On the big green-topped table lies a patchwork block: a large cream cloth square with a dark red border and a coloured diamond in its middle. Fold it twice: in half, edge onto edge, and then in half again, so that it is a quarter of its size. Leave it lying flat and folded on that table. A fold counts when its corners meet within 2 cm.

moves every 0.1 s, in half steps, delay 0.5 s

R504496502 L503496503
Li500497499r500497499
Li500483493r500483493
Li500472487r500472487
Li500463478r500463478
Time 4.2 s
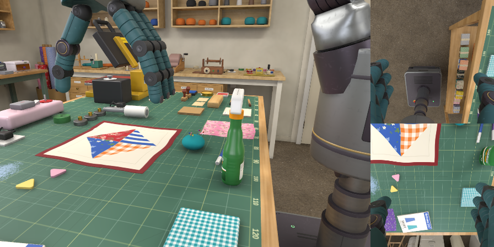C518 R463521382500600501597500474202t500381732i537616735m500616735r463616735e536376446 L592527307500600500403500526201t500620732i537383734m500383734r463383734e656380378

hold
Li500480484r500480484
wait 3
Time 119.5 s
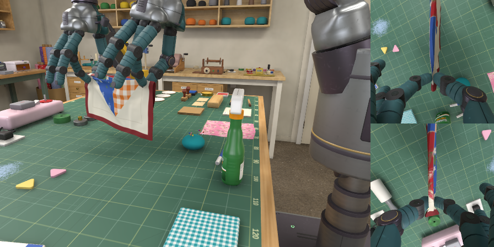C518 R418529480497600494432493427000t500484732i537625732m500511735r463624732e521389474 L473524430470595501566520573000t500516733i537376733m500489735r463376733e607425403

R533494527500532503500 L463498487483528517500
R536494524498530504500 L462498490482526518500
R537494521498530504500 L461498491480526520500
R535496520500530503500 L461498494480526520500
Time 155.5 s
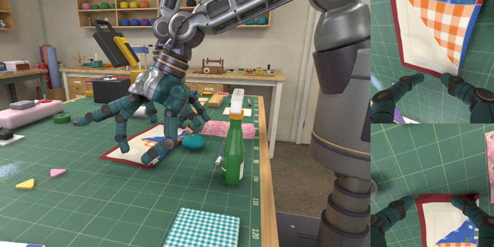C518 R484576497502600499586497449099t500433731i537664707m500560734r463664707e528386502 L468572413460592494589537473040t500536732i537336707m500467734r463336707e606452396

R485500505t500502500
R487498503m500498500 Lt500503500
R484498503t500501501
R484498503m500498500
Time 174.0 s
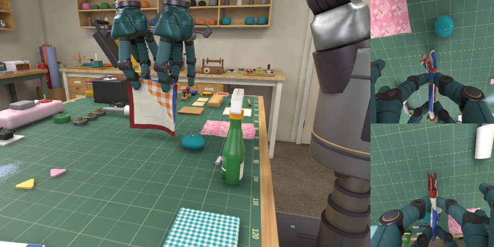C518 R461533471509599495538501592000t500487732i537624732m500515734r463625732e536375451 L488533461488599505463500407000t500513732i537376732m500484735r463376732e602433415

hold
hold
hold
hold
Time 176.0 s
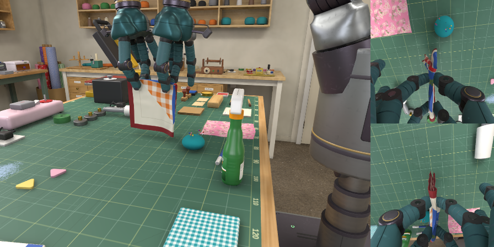C518 R461533471510599495538501592000t500487732i537624732m500515734r463625732e537375451 L488533461488599505463500407000t500513732i537376732m500484735r463376732e602432414

hold
hold
hold
hold
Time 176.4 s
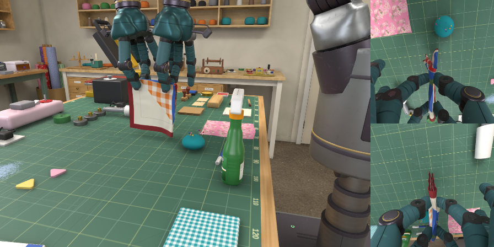C518 R461533471510599495538501592000t500487732i537624732m500515734r463625732e537375451 L488533461488599505463500407000t500513732i537376732m500484735r463376732e602432414

hold
hold
hold
hold
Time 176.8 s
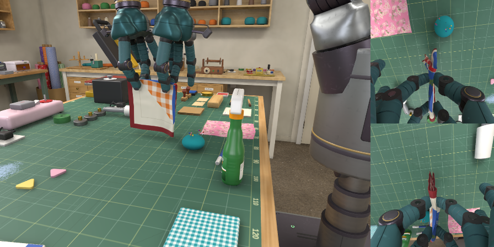C518 R461533471510599495538501592000t500487732i537624732m500515734r463625732e537375451 L488533461488599505463500407000t500513732i537376732m500484735r463376732e602432414

hold
hold
hold
hold
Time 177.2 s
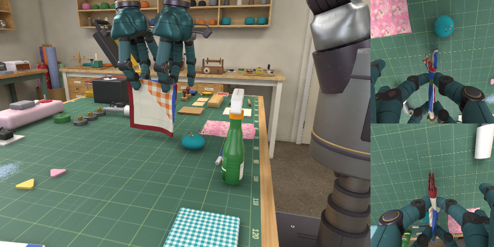C518 R461533471510599495538501592000t500487732i537624732m500515734r463625732e537375451 L488533461488599505463500407000t500513732i537376732m500484735r463376732e602432414

R498506491503498500500 L501506492501502502500
R493518480 L496518480504502502500
R487532464506500500500 L492532462507500505500e501542470
R485540458507500502500 L487542454510500505500
R485544452508500501500 L487548451510502505500
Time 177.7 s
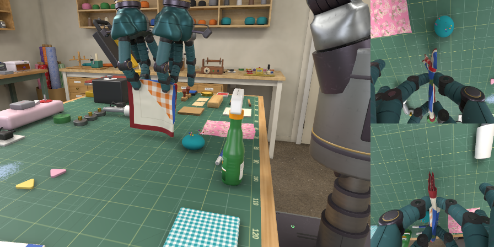C518 R461533471510599495538501592000t500487732i537624732m500515734r463625732e537375451 L488533461488599505463500407000t500513732i537376732m500484735r463376732e602432414

R485544455507498502500 L485546452510500505500
R485544458505498503500 L486546456508500506500
R486546459505500503500 L488546455508500506500
R486544456505500503500 L489548457508502506500
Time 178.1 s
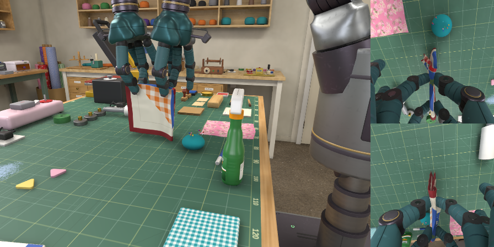C518 R459539466510599498538498593000t500487732i537624732m500515734r463625732e533380444 L486538455486599508462502408000t500513732i537376732m500484735r463376732e602439408

R485544455505500503500 L488546455505502506500
R485540458505498503500 L489544459505500506500
R487538464505498503500 L489540462505500506500
R490534467 L490536464505500506500
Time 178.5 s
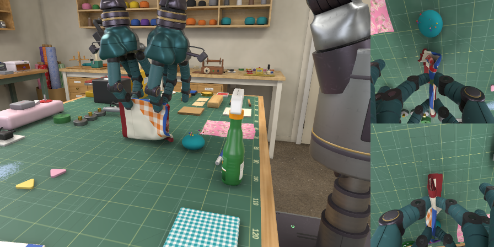C518 R455550456510599504537493593000t500487732i537624732m500515734r463625732e529390434 L481549445483597515461507408000t500513732i537376732m500484735r463376732e603448402

R490532467503500503500 L491532465505500506500
R490528467504500502500 L491530465505500506500
R490524467505500503500 L491528465504500505500
R492518475 L494520474503500503500
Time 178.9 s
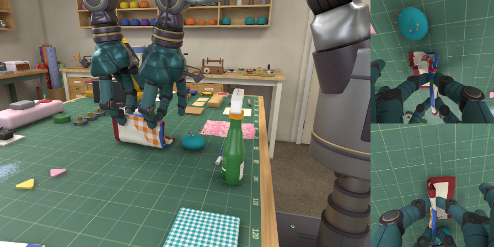C518 R451560447510599509537488592000t500487732i537624732m500515735r463625732e526400425 L478560436481596521459511409000t500513732i537376732m500484735r463376732e604457400

R495510485 L498510486503500503500
hold
hold
hold
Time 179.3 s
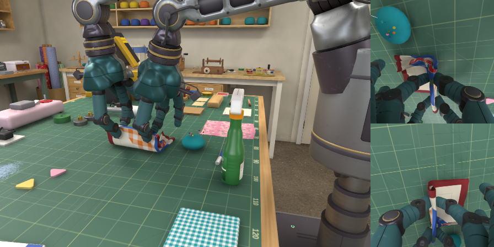C518 R448568439510599512537485592000t500487732i537624732m500515735r463625732e525409418 L475568428478594525458514410000t500513732i537376732m500484735r463376732e604465400

hold
hold
R501496502 L504496502
R503496500502500499500t500522489m500467483 L504496502498500501500t500476488m500535482
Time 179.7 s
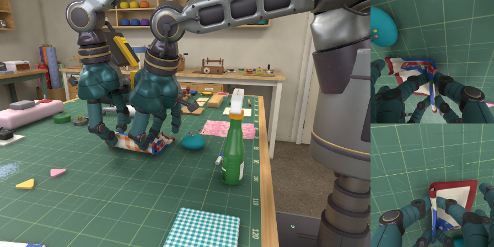C518 R447570436509599513537484592000t500487732i537624732m500515735r463625732e525411417 L473570425477593528458516411000t500512732i537376732m500484735r463376732e604467400

Rt500512493i500510495m500478489r500510495 Lt500486492i500490495m500525488r500490495
Rt500494498i500527485m500499496r500522488 Lt500505497i500478488m500504496r500473485
Rt500481500i500529482m500514500r500530482 Lt500517499i500464477m500489499r500469482
Rt500479501i500527482m500518501r500528481 L505494503t500519500i500471480m500485500r500473482
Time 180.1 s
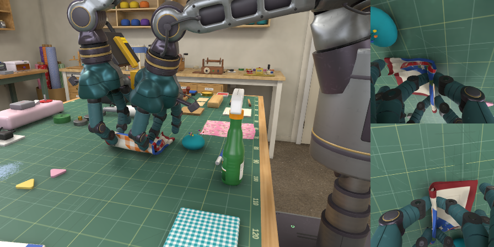C518 R447570436509599513537485592000t500487732i537624732m500515735r463625732e525410417 L473570425477593527458515411000t500512732i537376732m500484735r463376732e604467400

R501496502t500482501i500517487m500517502r500519486 Lt500517501i500481486m500484502r500483487
Rt500492501i500511492m500507501r500511491 Lt500508501m500493501
Rt500498500 Lt500502500
R503494500t500499500 L504494502t500502500m500498500
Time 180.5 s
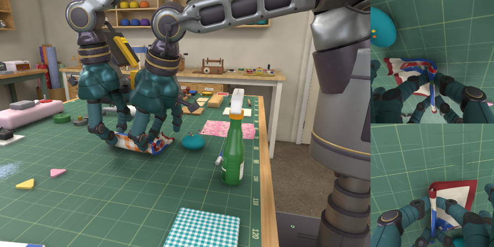C518 R447570436510599513537484592005t500482730i537646720m500516732r463644722e525411416 L473570425476594526458515410004t500517731i537355721m500485733r463353720e604467400

R499486493 L502488493
R497478484i500503497 L497478484
R493462477i500503497 L495462478
R492448478 L497448479
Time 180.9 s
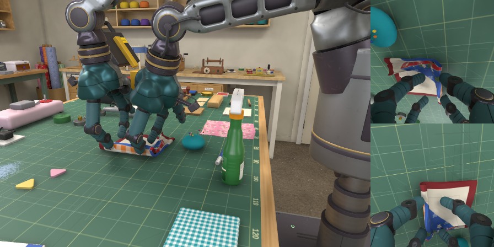C518 R447570436510599513537484592038t500466732i537664707m500532734r463663708e524411416 L473570425476594526458515410034t500533732i537336707m500470734r463336707e604467399

R496436493498500501500i500504496 L505436490
R503434513e500490506 L512428505497498500500e505468488
R507432536496500501500e505464527 L525426523494498500500e512458471
R510434549494500502500 L536426535494500500500
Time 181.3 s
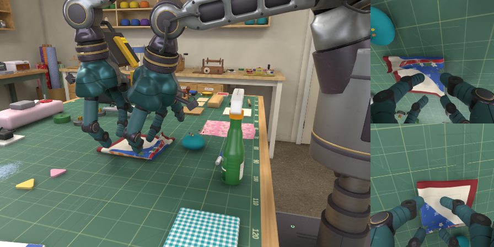C518 R446567433509599513537484591038t500465732i537662709m500532735r463662709e526410415 L472566422476593527458515411037t500534732i537336707m500469734r463336706e603466401

R509432566494500502500 L541422544494500500500
R512436569493500501500 L545426546495498497500
R510448557 L535442538496500495500
R507464539497500500500 L525460529499502496500
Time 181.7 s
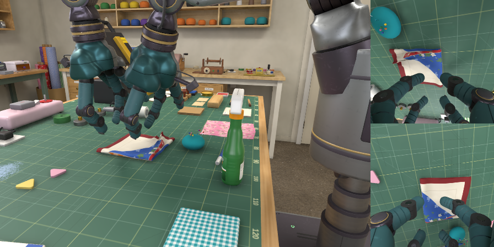C518 R445554434508599512537486592038t500465732i537661709m500531735r463662709e530401418 L473553422476594525459513410037t500534732i537336707m500469734r463336707e606457395

R504484517 L513480512
R502494506 L505492503
L501496502502500499500
hold
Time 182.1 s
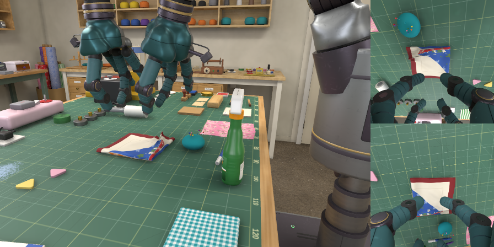C518 R447541447506600507537491592038t500465732i537661709m500531735r463662709e533388429 L482538431475595519461507408037t500534732i537336707m500468734r463336707e611441388

hold
R504494502
hold
hold
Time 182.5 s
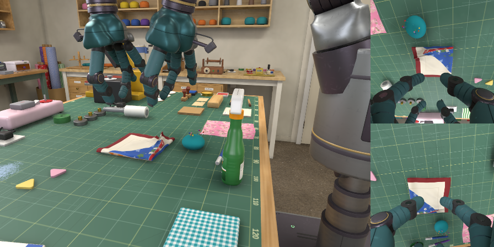C518 R447539449506600507537492592038t500465732i537661709m500531735r463662709e533387431 L483536432476595519460508409037t500534732i537336707m500468734r463336707e612439388

L504498502
L504498502
hold
hold
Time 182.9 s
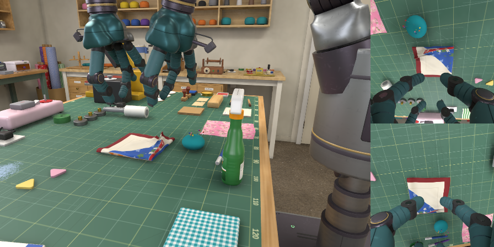C518 R447539450506600507537491592038t500465732i537661709m500531735r463662709e533387431 L483536432476595519460508409037t500534732i537336707m500468734r463336707e612439388

R507492523t500502500i500503497m500497500r500502498 L502494496497496497500t500498500m500502500
R509490550t500505500m500495500 L500492487494490492500t500495500m500504500
R515488579499502498500m500495500 L497492479491482489500m500504500
R521488595499504498500t500505500m500496500 L495492473490472488500t500495500m500504500
R522490587499504498500t500501500m500499500 L495494470492466491500t500498499m500503499
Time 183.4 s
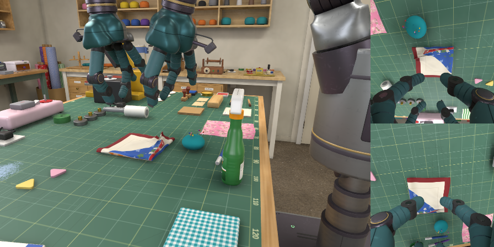C518 R447539449506600507537491592038t500465732i537661709m500531735r463662709e533387430 L483537432476595519460508409037t500534732i537336707m500468734r463336707e612439388

R522492568499504498500t500505498i500502498m500491497r500501499 L494494471496464495500t500492498i500504503m500513496r500504503e483512533
R522494547500504497500t500502500i500504496m500499500r500503497 L494496468502462499500t500499500i500500499m500501500r500501500e489516518
R523494536500506497500t500504499i500503497m500494498r500502498 L494498471503462500500t500493498i500504503m500510497r500502502e492516512
R520496530500506497500t500509498i500499500m500488496r500498502 L493500477504464502500t500502501i500497498m500495502r500497497e498510507
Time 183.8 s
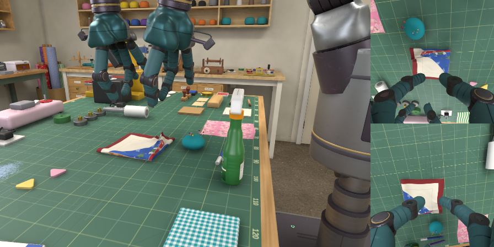C518 R449538462507600507538491592029t500469732i537660710m500527735r463661709e532384437 L482536428481597513470507405030t500530732i537336707m500472734r463336707e608438395

R522498526500504497500t500499500i500505495m500500501r500504496 L494500484505464503500e495510504
R527500522500504497500t500498501i500506494m500506502r500506494 L495500485505464503500e495508504
R527498519500504497500i500507494r500506494 L498500489507466502500t500502501
R527498516500506497500i500507494r500506494 L497500490507466502500r500496496
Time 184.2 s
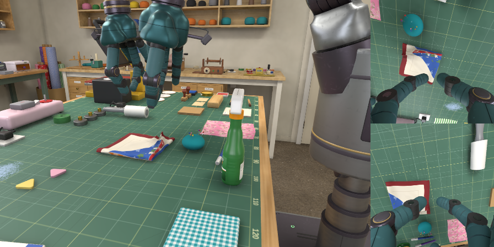C518 R454537475508600505540492591021t500473731i537659712m500522733r463660710e532382444 L480536420482598507499507400018t500526731i537338708m500479733r463338709e607439398

R529498512499506496500 L498500491506464500500i500499499r500496496
R529500509i500506494r500506494 L498502494506464500500r500496496
R529502509500504497500i500506494 L496502495507464502500r500496496
R532502507499504496500i500506494 L497502497507466502500r500492493
